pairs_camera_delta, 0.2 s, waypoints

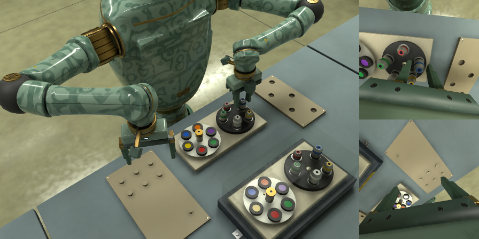R -77 99 893, 8 67 74, -99 14 -1, 108. L 219 -66 1166, 9 66 75, 88 -40 25, 39. Camera 1764, -8 -67 -74

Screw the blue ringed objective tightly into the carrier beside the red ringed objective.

R: position x=+0 y=+0 z=+0 | L: position x=+0 y=+0 z=+0 rotation rx=-1.7 ry=-10.0 rz=-11.5
